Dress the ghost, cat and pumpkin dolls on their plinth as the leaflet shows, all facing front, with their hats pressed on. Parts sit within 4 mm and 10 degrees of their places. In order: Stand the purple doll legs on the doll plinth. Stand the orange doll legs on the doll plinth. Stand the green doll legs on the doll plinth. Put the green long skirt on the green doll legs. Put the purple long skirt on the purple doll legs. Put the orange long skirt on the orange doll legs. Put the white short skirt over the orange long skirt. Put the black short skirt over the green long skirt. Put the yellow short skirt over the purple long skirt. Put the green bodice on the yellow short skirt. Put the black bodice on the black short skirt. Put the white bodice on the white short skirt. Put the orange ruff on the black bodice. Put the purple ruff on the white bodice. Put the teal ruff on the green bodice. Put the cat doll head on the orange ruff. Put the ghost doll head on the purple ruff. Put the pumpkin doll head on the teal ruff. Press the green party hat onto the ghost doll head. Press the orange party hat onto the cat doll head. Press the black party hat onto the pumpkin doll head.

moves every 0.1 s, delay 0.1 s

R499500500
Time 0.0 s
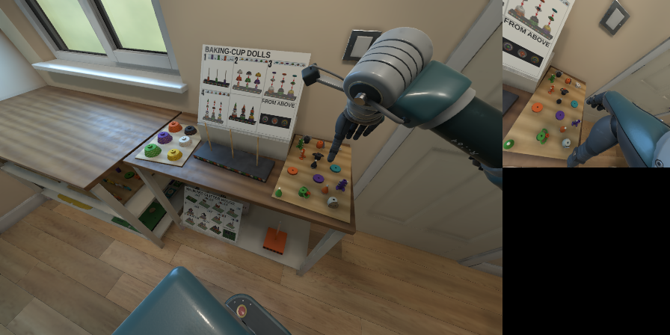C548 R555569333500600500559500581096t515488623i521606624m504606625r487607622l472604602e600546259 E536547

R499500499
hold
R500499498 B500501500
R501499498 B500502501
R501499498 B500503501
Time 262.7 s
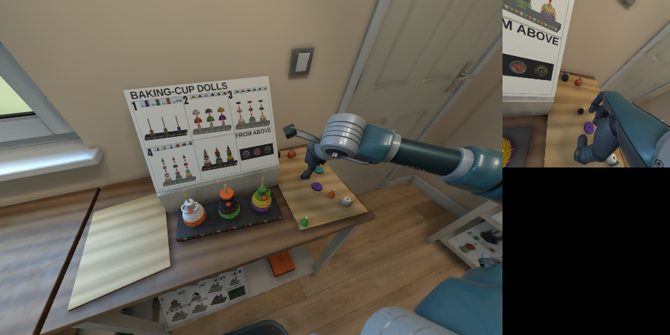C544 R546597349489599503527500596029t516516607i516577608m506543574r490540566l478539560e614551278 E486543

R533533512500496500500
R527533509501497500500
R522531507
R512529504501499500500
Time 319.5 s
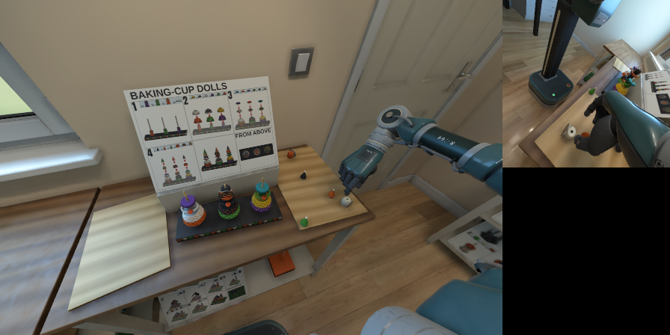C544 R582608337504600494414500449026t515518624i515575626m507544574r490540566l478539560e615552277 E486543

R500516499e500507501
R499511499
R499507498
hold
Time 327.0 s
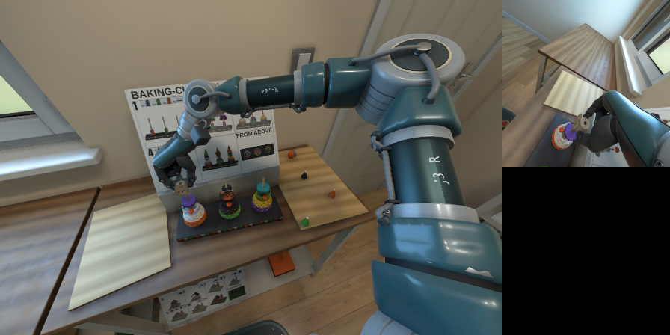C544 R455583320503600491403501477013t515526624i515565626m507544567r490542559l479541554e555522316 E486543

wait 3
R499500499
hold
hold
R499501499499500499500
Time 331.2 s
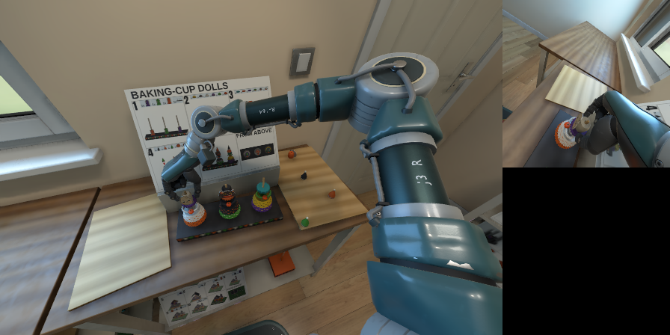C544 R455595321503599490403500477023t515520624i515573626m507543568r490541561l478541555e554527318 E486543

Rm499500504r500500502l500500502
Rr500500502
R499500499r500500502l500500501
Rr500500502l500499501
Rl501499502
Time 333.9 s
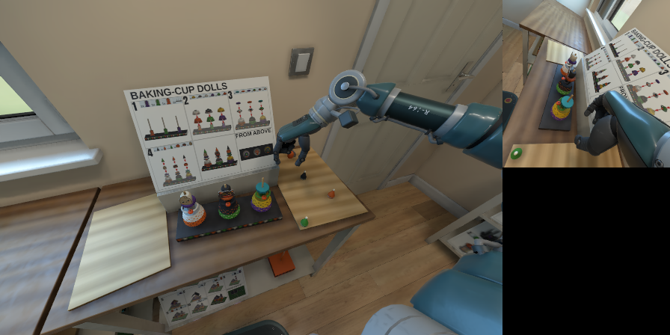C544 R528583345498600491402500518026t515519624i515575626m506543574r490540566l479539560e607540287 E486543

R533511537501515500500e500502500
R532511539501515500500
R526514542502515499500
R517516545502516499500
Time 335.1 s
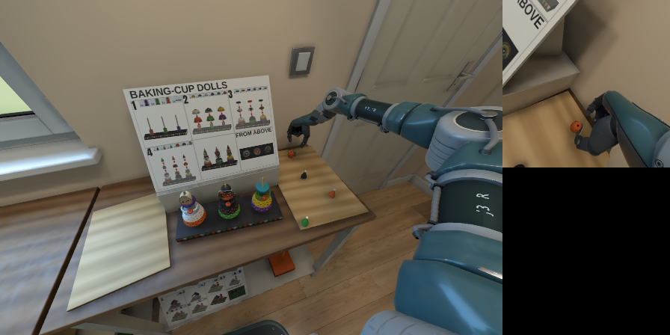C544 R547605399496600496433501574026t515519624i515575626m506543574r490540566l479539560e589542307 E486543

R496520507
R498516502
R499512499
R499508498
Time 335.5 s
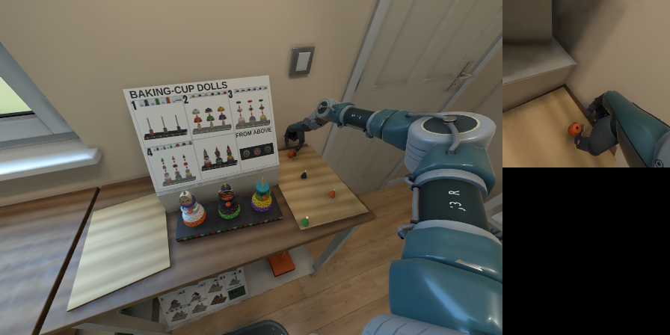C544 R546613403496600496437500578026t515519624i515575626m506543574r490540566l479539560e585546310 E486543

hold
hold
R499499499
hold
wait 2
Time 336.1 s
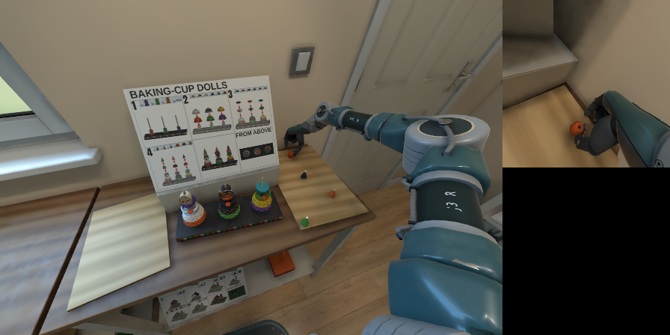C544 R546616403496600497437500577026t515519624i515575626m506543574r490540566l479539560e585548311 E486543

hold
R500502498
R500505498
R501507498
R501508499
R500508499
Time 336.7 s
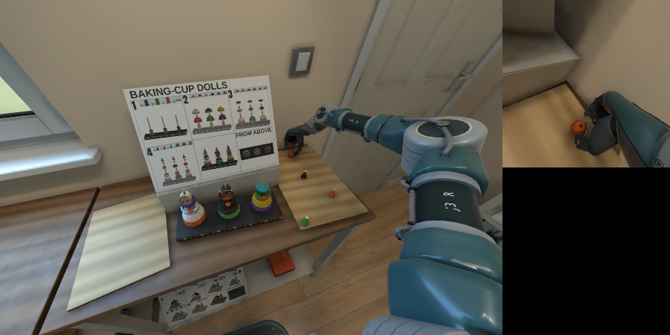C544 R546618403496600497437500577026t515519624i515575626m506543574r490540566l479539560e585549311 E486543

R499507498
R499507498
R499506498
R499503499
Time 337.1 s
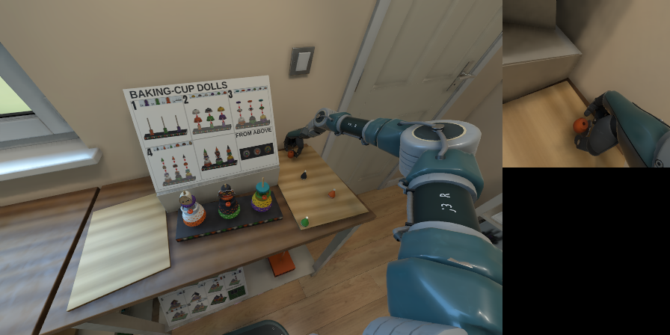C544 R546622403496600497437500577026t515519624i515575626m506543574r490540566l479539560e585550311 E486543

hold
hold
R499499498t500503500i500496500
Rt500505500i500494500
Rt500505500i500494500
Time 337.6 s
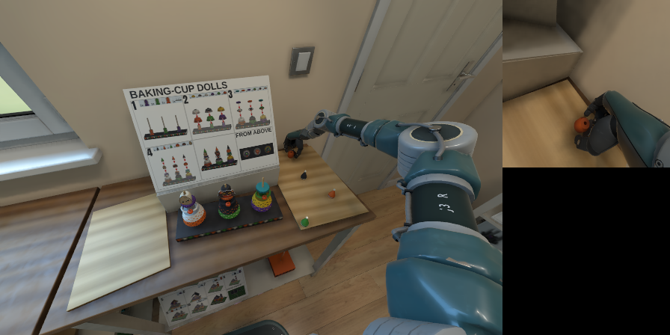C544 R546623403496600497437500577025t515519624i515574626m506543574r490540566l479539560e585551311 E486543

Rt500504500i500493500
Rt500504500i500493500
Rt500504500i500493500
Rt500502500i500497499
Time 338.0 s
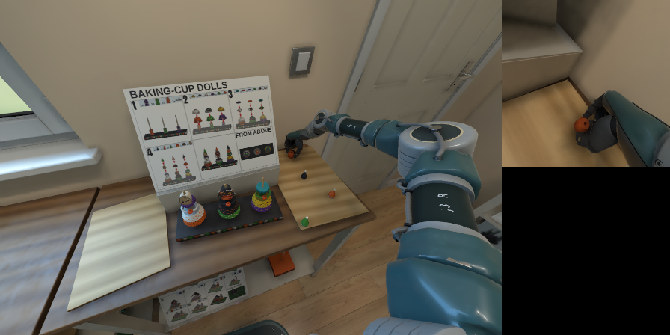C544 R546623403496600497437500577015t515525624i516566626m506543574r490540566l479539560e585551311 E486543

Rt500504499i500494498r500500499l500500499
Rt501506499i501493498m500500497r500500497l500500497
Rt501507498i501493498
Rm500500497r500500497l500500498
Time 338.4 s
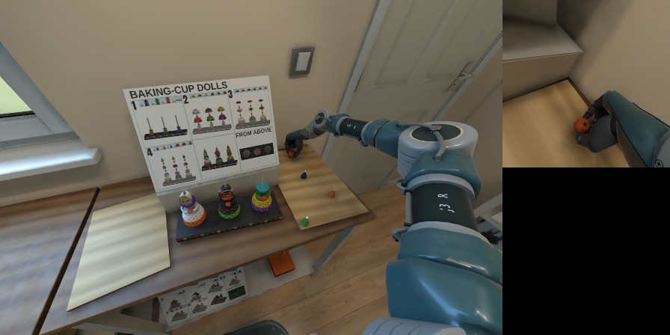C544 R546623403496600497437500577014t515525625i515564626m506543573r490540565l479540558e585551311 E486543

Rm500500497r500500497l500500498
Rm500500497l500500498
hold
Rt500506499m500501498r500501499l500501498
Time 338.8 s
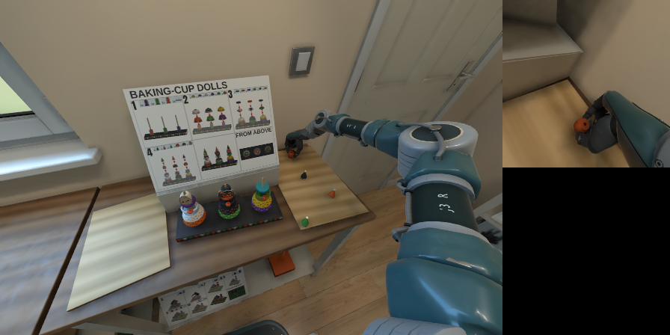C544 R546623403496600497437500577013t515525624i516563625m506543569r491540561l479540555e585551311 E486543

R499498499
R499492499500499500500
R499484498500497500500m500500499r499501499
R499472497500494500500e498489500
R501463495500490500500
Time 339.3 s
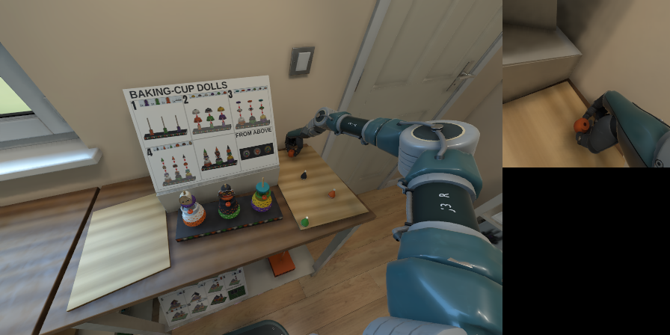C544 R546620403496600496435500576014t515525624i516563625m506544567r490541560l478541553e585550311 E486543

R503467489501486500500
R507477483500482500500
R508483480500480500500
R508485480500480500500
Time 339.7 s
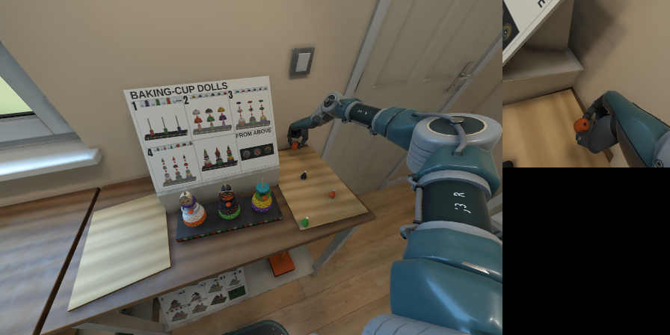C544 R548608399497600496422500562014t515525624i516563625m506544566r490541559l478541553e587546309 E486543

R507485479500480499500
R507485480500481500500
R506487480499481500500
R505488481499480500500
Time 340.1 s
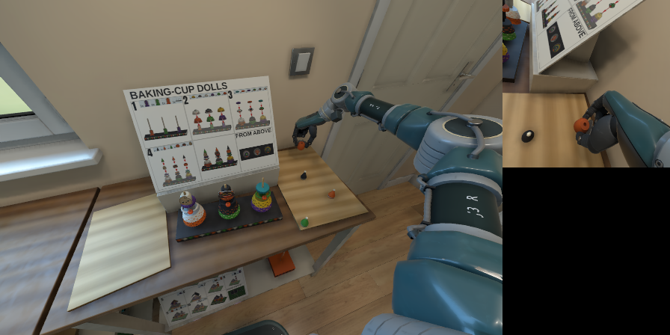C544 R551601391498600496407500537014t515525624i516563625m506544566r490541559l478541553e590546307 E486543

R503489481500480500500
R502491480500481500500
R503492479499481499500
R503491480499480499500
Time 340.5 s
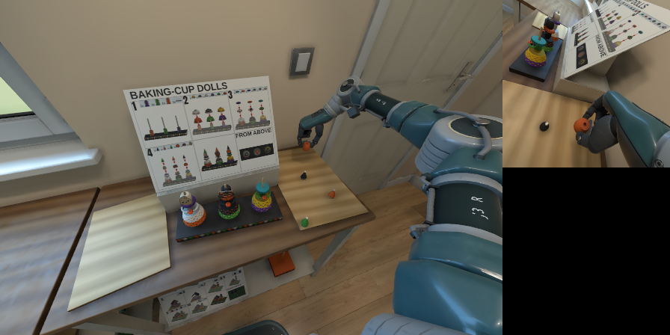C544 R553597383499600496400499508014t515525624i516563625m506544566r490541559l478541553e590545307 E486543

R503490480500480500500
R504491480500480500500
R504491480499481500500
R502491480499481500500
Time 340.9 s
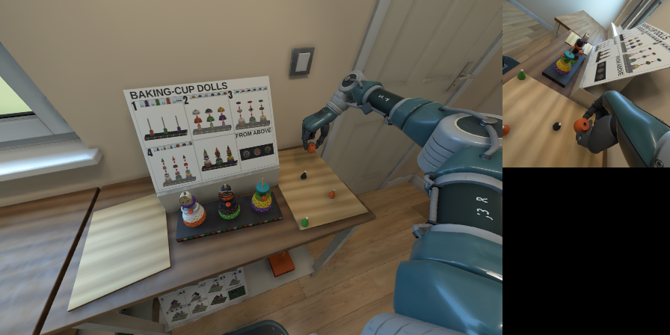C544 R555594375501600496402500479014t515525624i516563625m506544566r490541559l478541553e590544306 E486543

R501491481500480500500
R501492482500480500500
R499493483500481499500
R497494484500481499500e495494502
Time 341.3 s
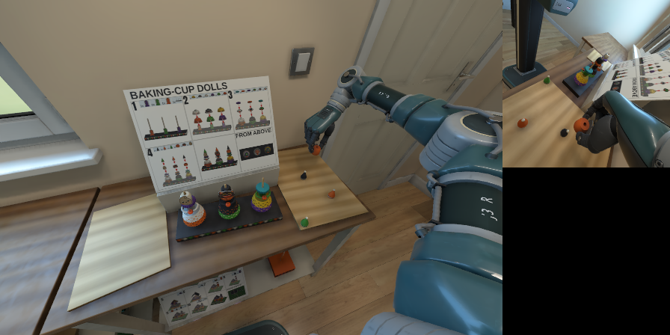C544 R556590368502600496413500451014t515525624i516563625m506544566r490541559l478541553e591543306 E486543

R495494484499480500500
R495494483499480500500
R495494484500481500500
R495494484500481500500
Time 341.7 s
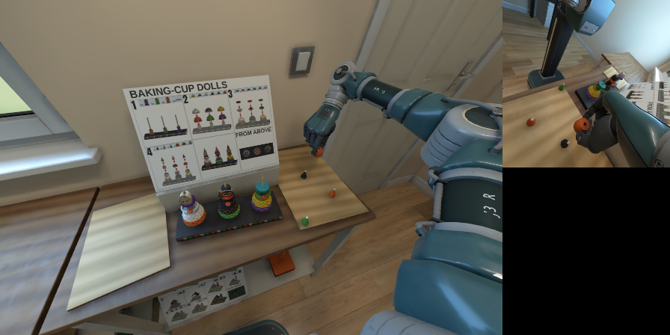C544 R555587361503600497430500428014t515525624i516563625m506544566r490541559l478541553e590541306 E486543

R495493484500480500500
R495493484500480500500
R496493484500481500500e497489500
R496494484499481500500e495481498
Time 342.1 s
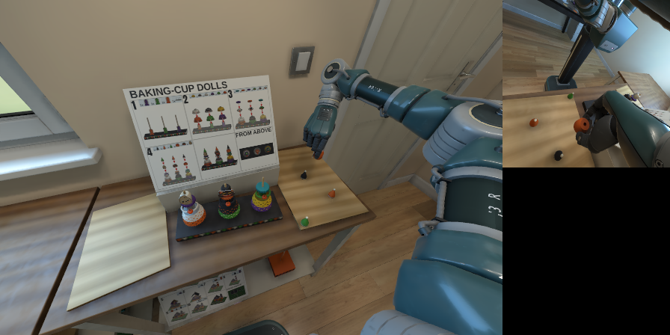C544 R553585355504600498454500411014t515525624i516563625m506544566r490541559l478541553e590539306 E486543

R495494484499481499500e494479498
R495495485500480499500e494480498
R493495487500480500500e493482498
R492495489500481500500e491484499
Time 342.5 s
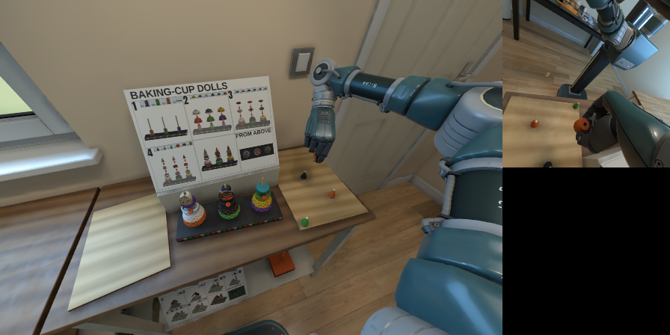C544 R552583349505600499482500402014t515525624i516563625m506544566r490541559l478541553e588531304 E486543

R490496491500481500500e489486501
R489496492500480500500e488487502
R489496492500480500500e489488502
R489497492500481500500e490490501
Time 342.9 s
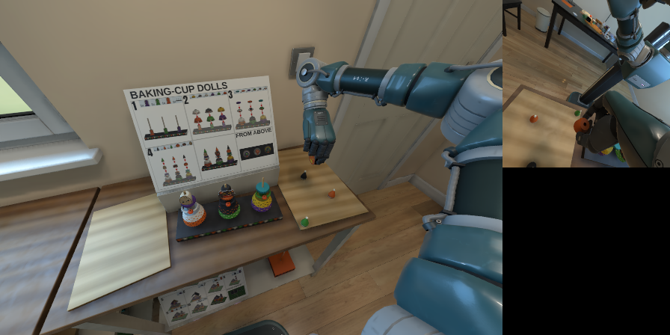C544 R548581346504600501511500401014t515525624i516563625m506544566r490541559l478541553e584524304 E486543

R489497492500481500500e491491501
R490497492500481500500e492492501
R489496492500481500500e493492501
R489496492500481500500e493493501
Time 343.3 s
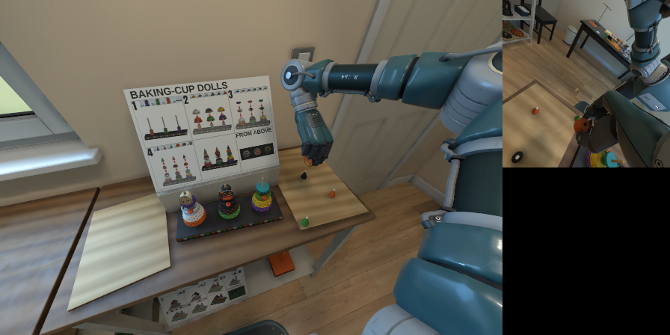C544 R544580343504600502539500408014t515525624i516563625m506544566r490541559l478541553e580520304 E486543

R489496492500480500500e494494500
R489496492500480500500e494495500
R488496493500481500500e494495501
R487497494500482500500
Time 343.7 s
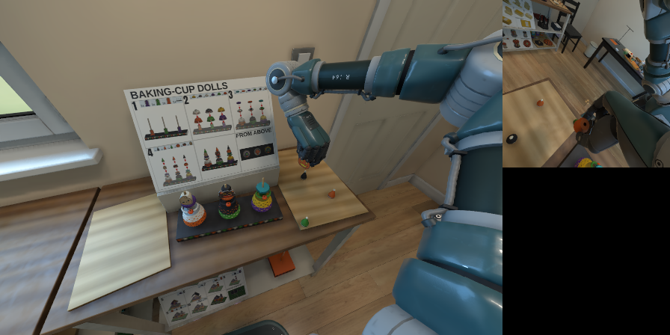C544 R540579340503600503564500423014t515525624i516563625m506544566r490541559l478541553e578517304 E486543

R491499496500488500500t501507499i500495499
R496500498
hold
hold
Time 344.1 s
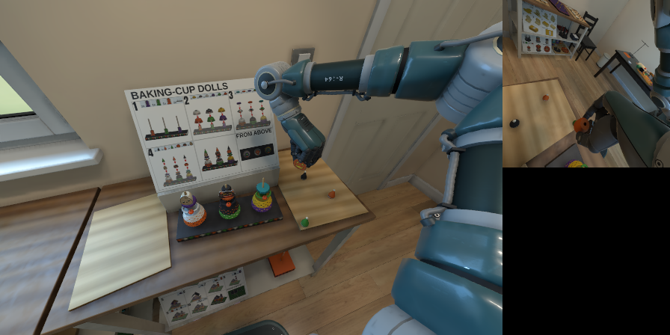C544 R536579339503600503576500436014t515526624i515564626m506544566r490541559l478541553e576516304 E486543

R492499497500492500500
R485500496500484500500
R481500495500481499500
R481500496500480500500
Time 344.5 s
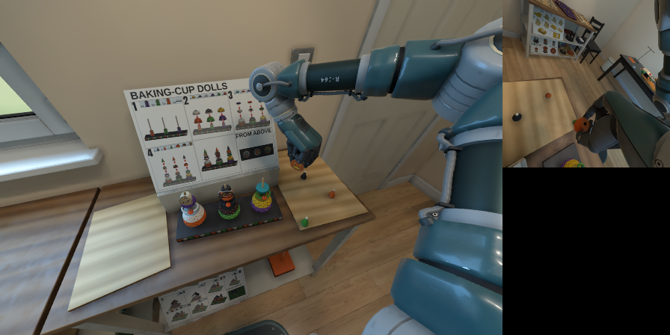C544 R533579338502600503583500445014t515526624i515564626m506544566r490541559l478541553e574515305 E486543

R482499496500480500500
R483499496500481500500e491495500
R483499496500481500500e489491498
R483499495500480500500e488486496
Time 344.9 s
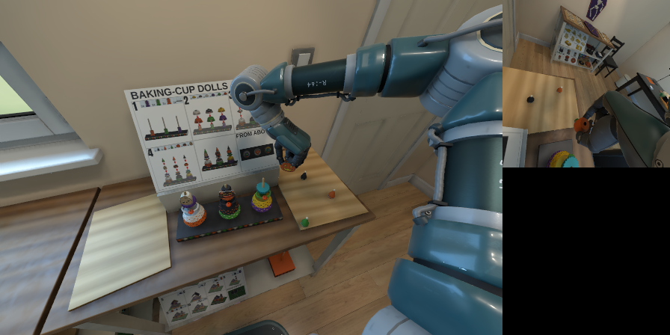C544 R526579337501600503596500471014t515526624i515564626m506544566r490541559l478541553e570513306 E486543

R482501494500481500500e489488497
R482501494500483500500e490493499
R482502495500485500500t499507499i501493499
R483501495500486501500
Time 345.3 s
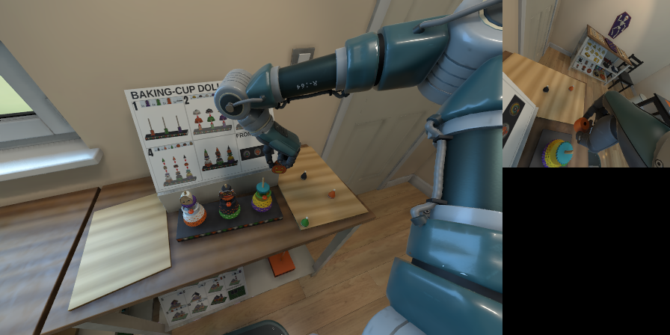C544 R519579335501600503600499498014t515526624i515564626m506544566r490541559l478541553e565509305 E486543

R484502495500488501500
R486502495501490500500
R488503496500492500500
R491503496500494500500
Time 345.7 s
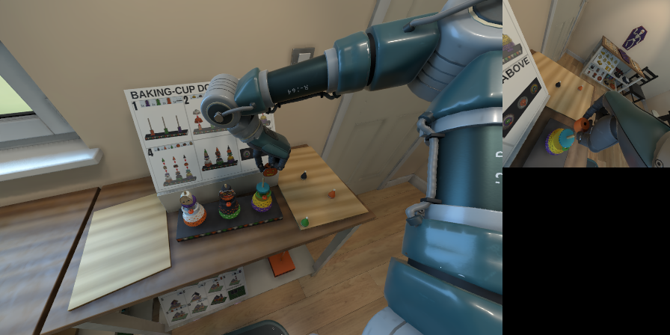C544 R512580333500600504599500517013t514526625i515564626m506544566r490541559l478541553e561508306 E486543

R495505497500496500500
R497505498
R499504499
R499501499
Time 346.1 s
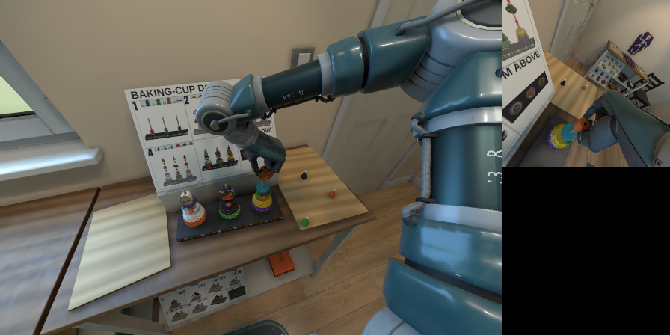C544 R510582333499600503597500523013t514526625i515564626m506544566r490541559l478541553e560509307 E486543

hold
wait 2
Rt501506499
hold
hold
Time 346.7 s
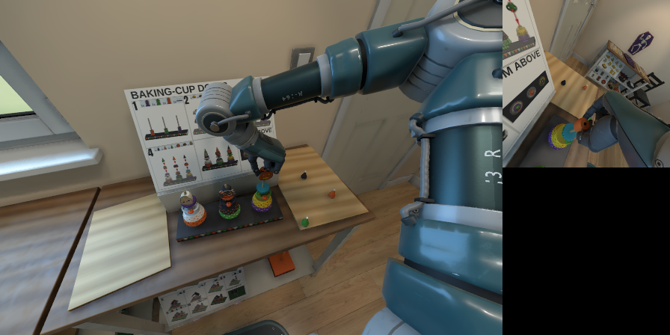C544 R509583333499600503597500523013t514526625i515564626m506544566r490541559l478541553e560509307 E486543

hold
R499500498501500499500
R499501497501501498500
R499501497501501498500
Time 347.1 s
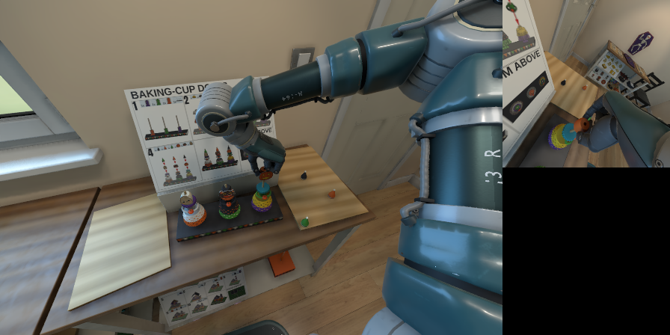C544 R509583333500600504597499523013t514526625i515564626m506544566r490541559l478541553e559509307 E486543

R499501497501501499500
R499500497501501499500
R499500498
hold
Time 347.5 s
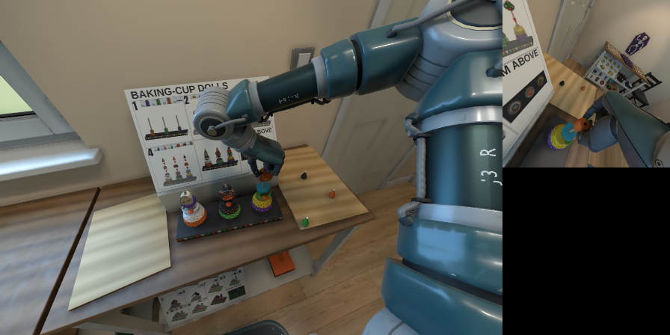C544 R509583332502600505598497521013t514526625i515564626m506544566r490541559l478541553e558509307 E486543

hold
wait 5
R500501498
R500503498
R500504499
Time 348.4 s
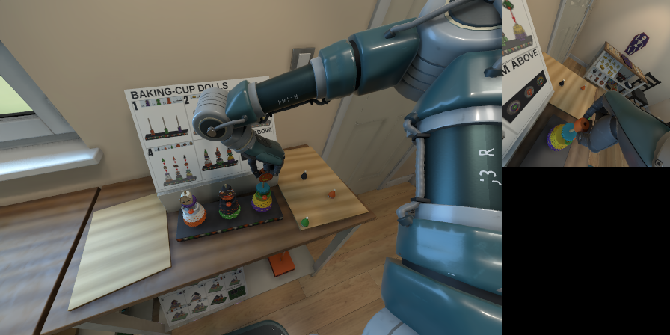C544 R510584332502600505598497521013t514526625i515564626m506544566r490541559l478541553e558509307 E486543

R499504499
R499505499
R500505499
R500505499
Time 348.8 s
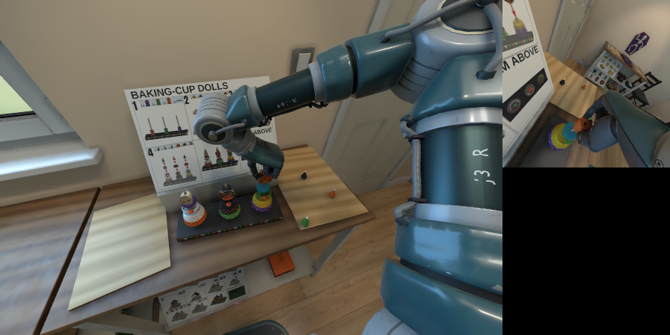C544 R509586332502600505598497521013t514526625i515564626m506544566r490541559l478541553e558510308 E486543

R499504499
R499504499
hold
hold
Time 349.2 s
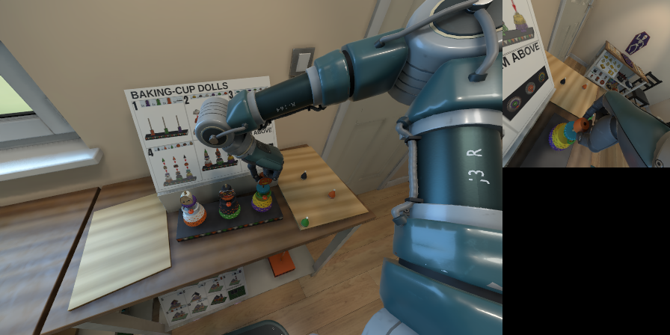C544 R509588332502600505598497521013t514526625i515564626m506544566r490541559l478541553e557510309 E486543

hold
hold
hold
R500502499
R500504499
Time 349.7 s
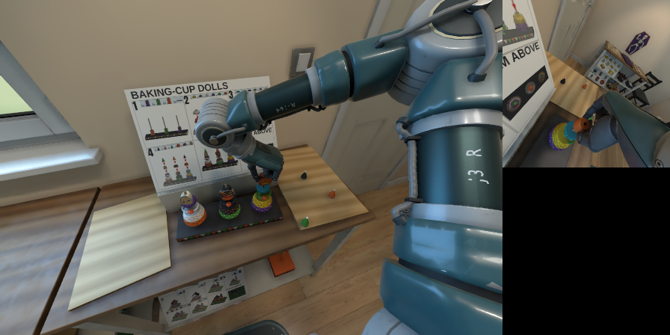C544 R509588332502600505598497521013t514526625i515564626m506544566r490541559l478541553e557511309 E486543

R500507499t502507498i501494498
R500509499
R500509499
R499508499e496501502
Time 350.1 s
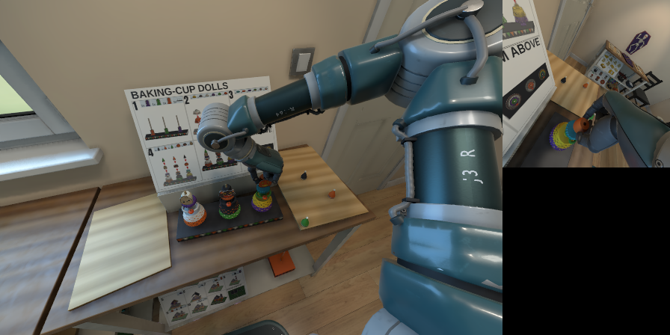C544 R510591332502600505598497521014t515525624i515563626m506544566r490541559l478541553e557512310 E486543

R499506499
R499505499
R500504499
R500502499
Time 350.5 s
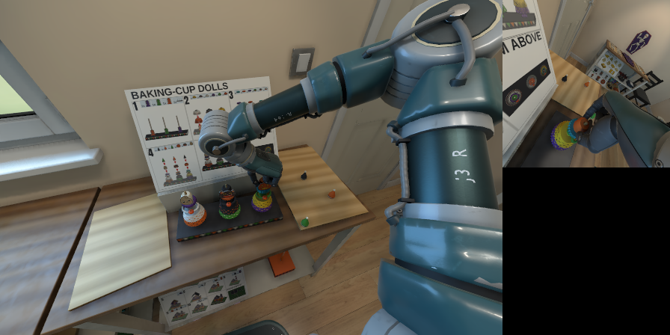C544 R510594332502600505598497521013t515525624i515563626m506544566r490541559l478541553e556513311 E486543

R500501499
Rt500505499i500496499
Rt500502500i500499500
Rt500499500i500501500
Rt500499500i500501500
Rt500498500i500502500
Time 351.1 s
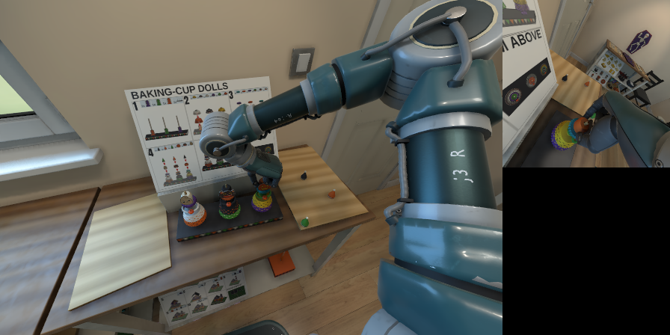C544 R510594332502600505598497521015t515524624i515564626m506544566r490541559l478541553e556513311 E486543

Rt501498500i500503500
Rt501495500i500507500m500500501r500500501l500500501
Rt500494500i500509500m500500502r500500502l500500502
Rt500496500m500501504r500500503
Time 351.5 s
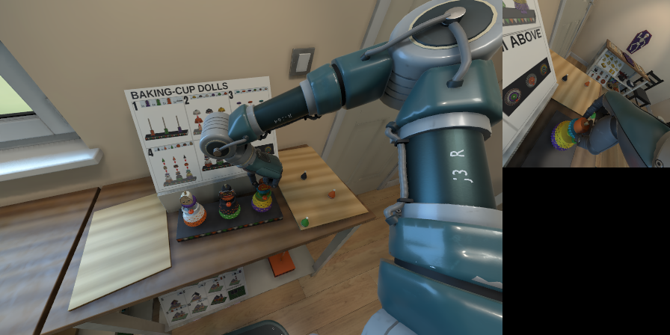C544 R510595332502600505598497521020t516521624i515568626m506544566r490541560l478541553e556513311 E486543

Rt499500500m500500506r500501503l500500502
Rt500501500r500500502
Rm500499503r500500502l500500502
Rr500500502
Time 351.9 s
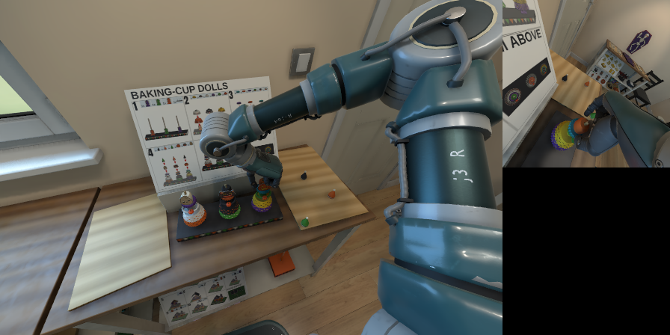C544 R510594332502600505598497521026t515518624i515575626m506544572r490542563l478541556e556513311 E486543

Rm500500501r500500502
Rr500499502l501498502
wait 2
R499494499
R499487498t500499500i500501500
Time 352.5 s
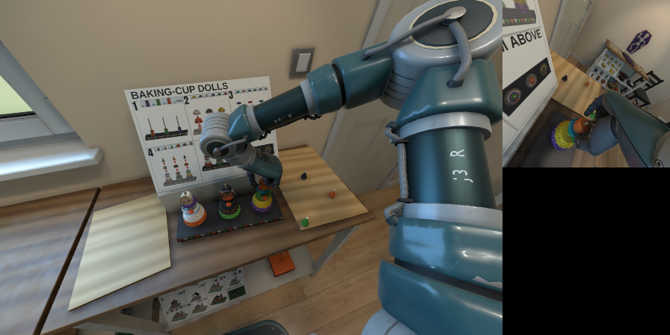C544 R510594332502600505598497521026t515518624i515575626m506544574r490540566l479539559e556513311 E486543

R500476498
R504470497501501500500
R517475496504506501500
R530487493506510503500t500501500i500498500
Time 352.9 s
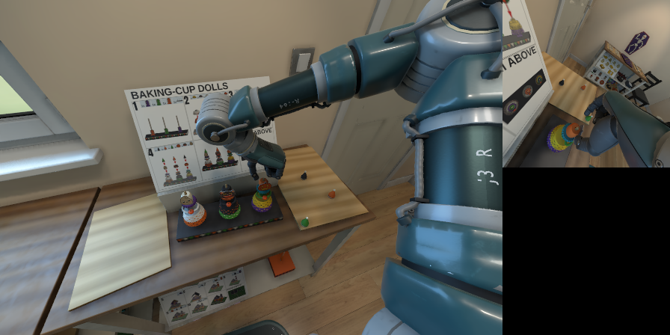C544 R511584332502600507598497520027t515518624i515576626m506544574r490540566l479539559e559509308 E486543

R537501489506510503500i500499500e537502485
R536512486506509502500t500503500i500498500e533506487
R532520484506508501500t500504500i500495499r500500499e528509492
R530524483505506500500t500502500i500497500r501500500
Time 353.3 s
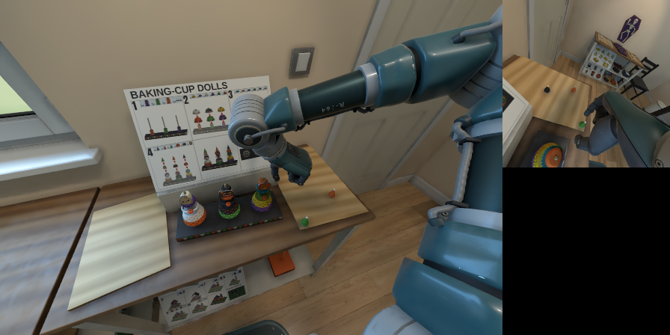C544 R526586328499599516600500505024t515520624i516574626m506544574r490540566l479539559e572509302 E486543

R529526482505506499500t500502500i500497500r501500500
R528528482505506499500t500505499i500495499m500500498r500500498l500501498
R522530483504507500500t500501500i499500500m500500501r499500500l500500501
R516533485502507500500m500500501l500500501
